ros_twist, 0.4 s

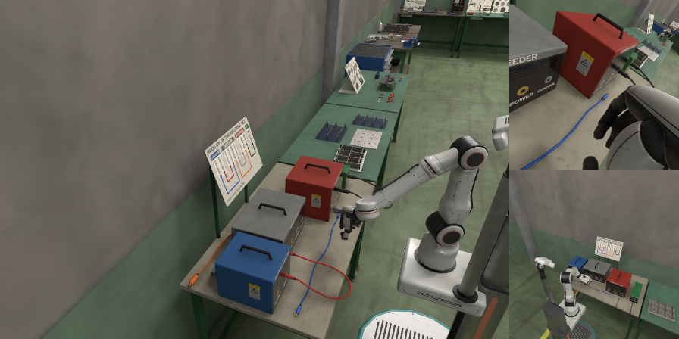R 465 52 162, 17 6 -98, 33 -95 0, 16, tips 24 40 154, 24 93 157, 9 62 105, -14 57 94, -30 56 85. Base. Camera 224 1390 1318, 39 -76 -52, -90 -44 -3

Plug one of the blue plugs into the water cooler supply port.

twist: {linear: {x: 0.001, y: 0.001, z: 0.000}, angular: {x: 0.00, y: 0.00, z: 0.00}}
gripper: {position: 0.016}
thumb: {thumb_x: 0.000, thumb_y: 0.000, thumb_z: 0.000}
index: {index_x: 0.000, index_y: 0.000, index_z: 0.000}
middle: {middle_x: 0.000, middle_y: 0.000, middle_z: 0.000}
ring: {ring_x: 0.000, ring_y: 0.000, ring_z: 0.000}
little: {little_x: 0.000, little_y: 0.000, little_z: 0.000}
cmd_vel: {linear: {x: 0.068, y: 0.136}, angular: {z: 0.003}}
